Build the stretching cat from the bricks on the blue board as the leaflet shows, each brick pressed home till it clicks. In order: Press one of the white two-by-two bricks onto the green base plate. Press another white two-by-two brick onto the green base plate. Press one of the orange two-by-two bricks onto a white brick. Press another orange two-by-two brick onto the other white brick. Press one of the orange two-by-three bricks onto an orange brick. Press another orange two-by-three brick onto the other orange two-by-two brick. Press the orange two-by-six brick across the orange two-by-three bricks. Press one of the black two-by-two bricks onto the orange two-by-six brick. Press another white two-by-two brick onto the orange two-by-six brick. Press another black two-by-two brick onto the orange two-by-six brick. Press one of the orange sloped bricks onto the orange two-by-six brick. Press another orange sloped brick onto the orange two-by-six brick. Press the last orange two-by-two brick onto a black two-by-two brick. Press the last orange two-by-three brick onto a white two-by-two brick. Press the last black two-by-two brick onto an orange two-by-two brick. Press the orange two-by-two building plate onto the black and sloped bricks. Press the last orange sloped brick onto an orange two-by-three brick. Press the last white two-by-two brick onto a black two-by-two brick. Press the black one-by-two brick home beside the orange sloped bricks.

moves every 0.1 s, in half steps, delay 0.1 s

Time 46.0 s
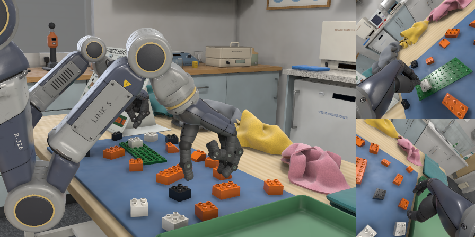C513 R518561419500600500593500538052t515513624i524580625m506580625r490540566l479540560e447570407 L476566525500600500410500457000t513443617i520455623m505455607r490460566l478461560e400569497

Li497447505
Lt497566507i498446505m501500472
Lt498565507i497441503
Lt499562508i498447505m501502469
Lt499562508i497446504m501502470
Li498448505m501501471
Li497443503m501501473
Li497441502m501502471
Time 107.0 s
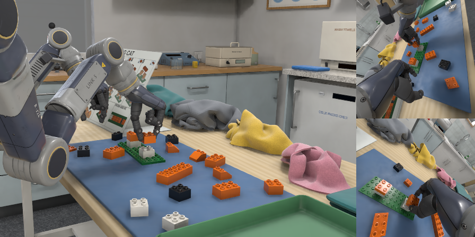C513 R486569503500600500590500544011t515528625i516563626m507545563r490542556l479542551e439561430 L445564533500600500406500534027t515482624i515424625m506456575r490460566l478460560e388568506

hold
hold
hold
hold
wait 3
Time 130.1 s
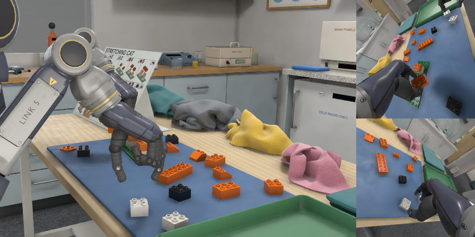C513 R487565422500600500599500515027t515518624i515576625m506544575r490540566l478539560e427572380 L467563510499600500407499538016t515475624i515433626m507455563r490458556l478458551e396567505

L507498516500468500500
L508498518501468502500
L510498517501468502500
L509498516500468500500
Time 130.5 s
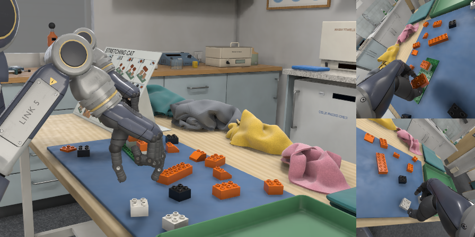C513 R487565422500600500599500515027t515518624i515576625m506544575r490540566l478539560e427572380 L470563514498600500401498514016t515475624i515433626m507455563r490458556l478458551e396567504

L508498514502468499500
L508498514502468499500
L509498511500468500500
L507500510501468502500e504498505
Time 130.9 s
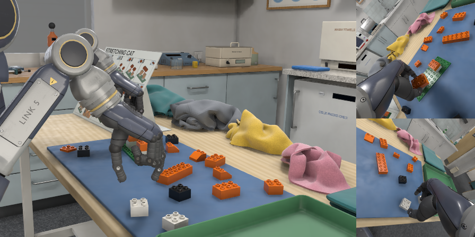C513 R487565422500600500599500515027t515518624i515576625m506544575r490540566l478539560e427572380 L472563517498600500400498492016t515475624i515433626m507455563r490458556l478458551e397567503

L504500509501470502500
L504500509500474500500
L503500507500480500500
L504506509
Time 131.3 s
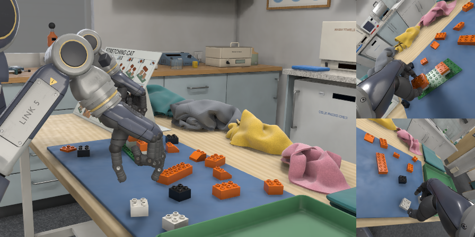C513 R487565422500600500599500515027t515518624i515576625m506544575r490540566l478539560e427572381 L473563520498600499405497468016t515475624i515433626m507455563r490458556l478458551e398567504

L508512512
L504512509500498500500
L502508504
L497506499
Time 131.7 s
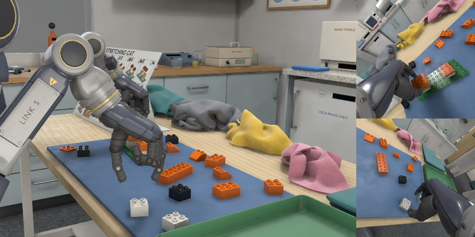C513 R487565422500600500599500515027t515518624i515576625m506544575r490540566l478539560e427572381 L475565522497600499408497462016t515475624i515433626m507455563r490458556l478458551e398567503

L497504497
hold
hold
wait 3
L498502501
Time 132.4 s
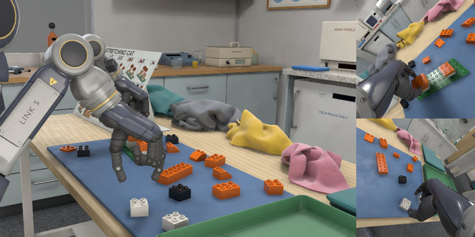C513 R487565422500600500599500515027t515518624i515576625m506544575r490540566l478539560e427572381 L475566522497600499408497461016t515475624i515433626m507455563r490458556l478458551e398567503

L498504501
L498504501
hold
L497502499
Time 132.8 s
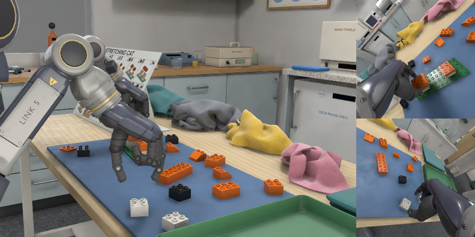C513 R487565422500600500599500515027t515518624i515576625m506544575r490540566l478539560e427572381 L475567523497600499408497461016t515475624i515433626m507455563r490458556l478458551e397568502

L497504499
hold
hold
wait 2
L499504498
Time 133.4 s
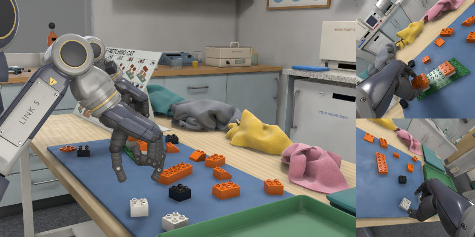C513 R487565422500600500599500515027t515518624i515576625m506544575r490540566l478539560e427572381 L475567523498600499408497461016t515475624i515433626m507455563r490458556l478458551e397568502

hold
Lt500492498i501508498
Lt500497500i500503500
Lt500501500i500499500
Lt500502500i500498500
Lt500503500i500497500
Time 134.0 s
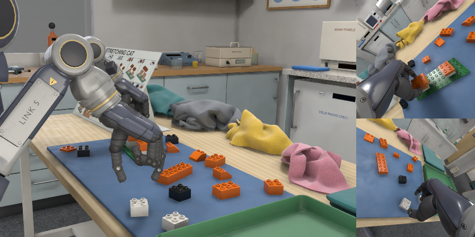C513 R487565422500600500599500515027t515518624i515576625m506544575r490540566l478539560e427572381 L475567523498600499408497461017t514476625i515432626m507455563r490458556l478458551e397568502

Lt500504500i500496500
Li500495500m500501505r500500503l501502502
Lm500501506r500501504l500501503
Lt501500500m500500506r500502507l501502505
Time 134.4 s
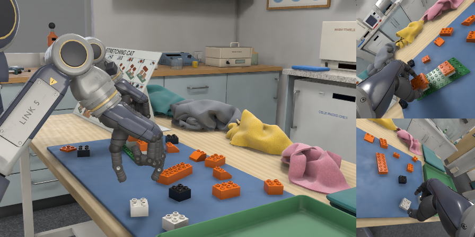C513 R487565422500600500599500515027t515518624i515576625m506544575r490540566l478539560e427572381 L475568523497600499408497461023t514479625i515428626m507455563r490458556l478458551e397568502

Lm500500506l500501503
Lm499500505r500501504l501502503
L497492499l500501503
L497482499r500500502
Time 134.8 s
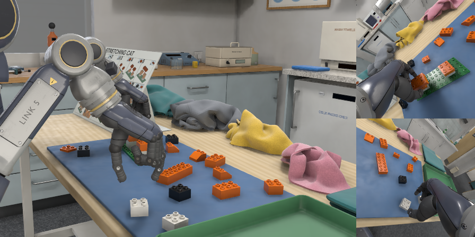C513 R487565422500600500599500515027t515518624i515576625m506544575r490540566l478539560e427572381 L475568523497600499408497461024t515480624i515426626m506456572r490460564l479461556e397568502

L500474500m500500501
L497472499l500500501
L489474494502500499500
L478478490501500497500
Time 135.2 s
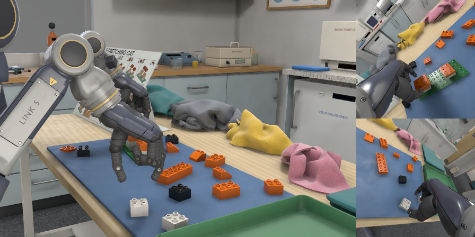C513 R487565422500600500599500515027t515518624i515576625m506544575r490540566l478539560e427572381 L475564523498600499408497461024t515480624i515425626m506456574r490460565l479461559e399567504

L472486491501500497500
L473494493
L479500492502498499500
L484502494
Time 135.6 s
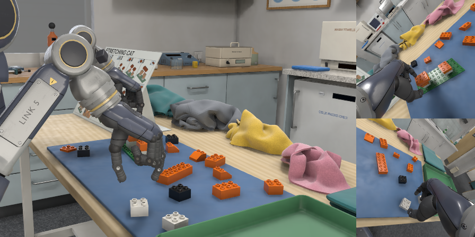C513 R487565422500600500599500515027t515518624i515576625m506544575r490540566l478539560e427572381 L470560521499600500408499461024t515480624i515425626m506456574r490460566l479461559e397567503

hold
hold
L499498498
hold
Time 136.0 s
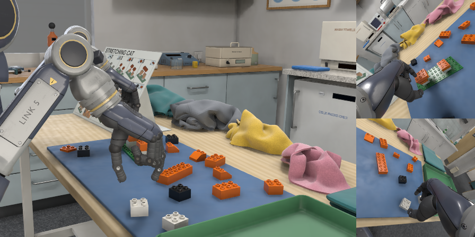C513 R487565422500600500599500515027t515518624i515576625m506544575r490540566l478539560e427572381 L468560520500600501408500460024t515480624i515425626m506456574r490460566l479461559e396568502

hold
hold
L497502499
L499508498
L499512498499500498500
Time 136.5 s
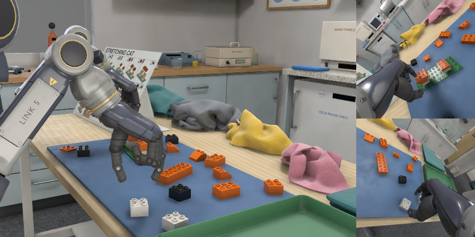C513 R487565422500600500599500515027t515518624i515576625m506544575r490540566l478539560e427572381 L468560520499600500408500461024t515480624i515425626m506456574r490460566l479461559e396568501

L497512499
L497512499
L499514498
L498514501i500501500
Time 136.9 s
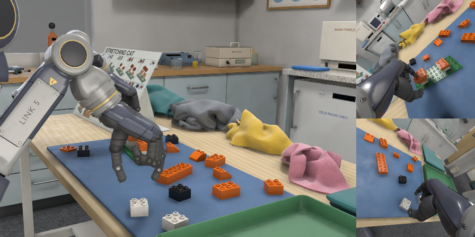C513 R487565422500600500599500515027t515518624i515576625m506544575r490540566l478539560e427572381 L468563520500600500408500461024t515480624i515425626m506456574r490460566l479461559e394569499

L498516501
hold
L496516502
Li500499500
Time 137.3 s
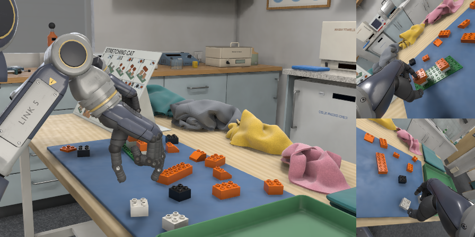C513 R487565422500600500599500515027t515518624i515576625m506544575r490540566l478539560e427572381 L468564520502600501408502461023t515480624i515427625m506456574r490460566l479461559e393570498

L497516499
L497516499
L497516497
Li500498501
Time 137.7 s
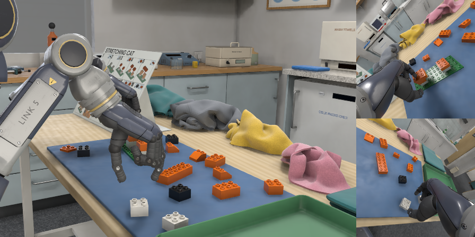C513 R487565422500600500599500515027t515518624i515576625m506544575r490540566l478539560e427572381 L468564520503600501408503460023t515480624i515427625m506456574r490460566l479461559e392570498

hold
hold
L498494501i500498501
L498488501
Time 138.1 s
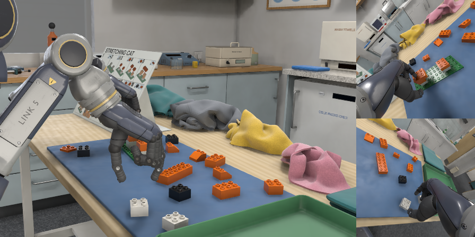C513 R487565422500600500599500515027t515518624i515576625m506544575r490540566l478539560e427572381 L468564520503600501408503460023t515480624i515427625m506456574r490460566l479461559e392570497

L504480498
L507470492501502502500i500501500
L518474486500508500500
L529486481500516500500
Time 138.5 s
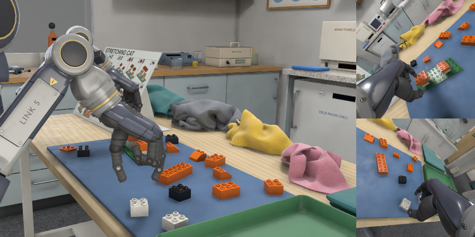C513 R487565422500600500599500515027t515518624i515576625m506544575r490540566l478539560e427572381 L470559519500600500408500462024t515480624i515425626m506456574r490460566l479461559e397568502

L542494477500526500500
L552498470500532500500
L557502466500532500500
L562502461499532498500
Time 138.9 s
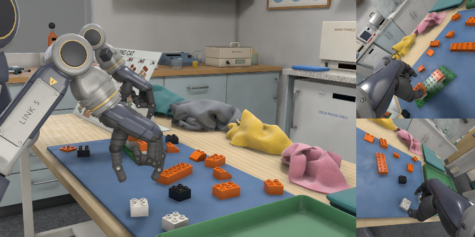C513 R487565422500600500599500515027t515518624i515576625m506544575r490540566l478539560e427572381 L480559514500600500402500481024t515480624i515425626m506456574r490460566l479461559e403565506

L565498464499532498500
L567496468499532498500
L569498469499534498500
L571500468499534498500
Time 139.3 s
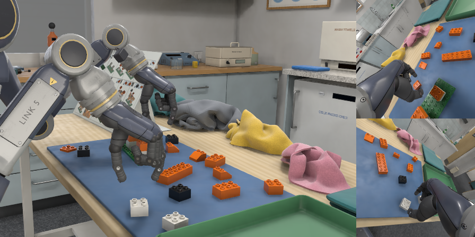C513 R487565422500600500599500515027t515518624i515576625m506544575r490540566l478539560e427572381 L495559506500600500400500507024t515480624i515425626m506456574r490460566l479461559e412560509

L569500467499532498500
L565500464499532498500
L564500462501532497500
L562498463501532497500
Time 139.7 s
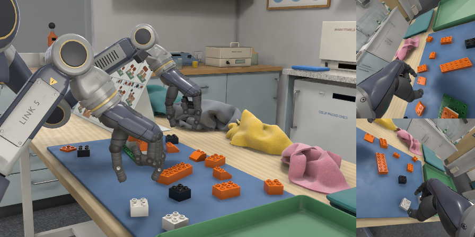C513 R487565422500600500599500515027t515518624i515576625m506544575r490540566l478539560e427572380 L511559499499600500405500532024t515480624i515425626m506456574r490460566l479461559e423552511

L559498465499532498500
L553500472499532498500t500501500
L544514476498526496500
L533528481499518498500
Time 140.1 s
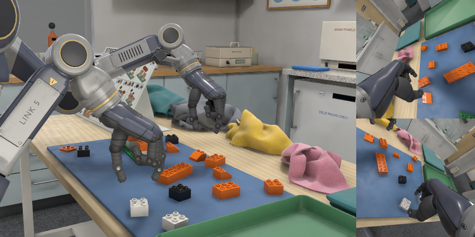C513 R488565422500600500599500515027t515518624i515576625m506544575r490540566l478539560e427572380 L523559492499600500414500552024t515480624i515425626m506456574r490460566l479461559e434542510

L517544490
L506550495499502498500
L499544498
L497530499
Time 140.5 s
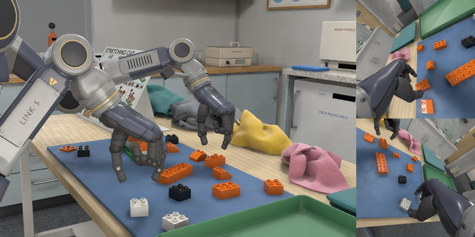C513 R488565422500600500599500515027t515518624i515576625m506544575r490540566l478539560e427572380 L528569489500600499419500559025t515481624i515425626m506456574r490460566l479461559e436541507

L497520499
L498510501
L498504501
hold
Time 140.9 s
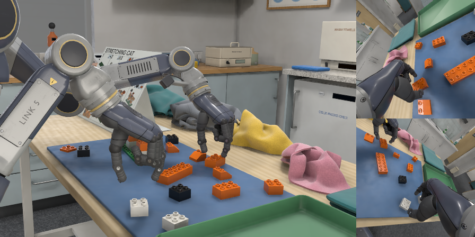C513 R487565422500600500599500515027t515518624i515576625m506544575r490540566l478539560e427572380 L528573489500600499419501559025t515481624i515425626m506456574r490460566l479461559e435543507

hold
L497498499
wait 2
L497502499
L497508499
L500514500502500499500
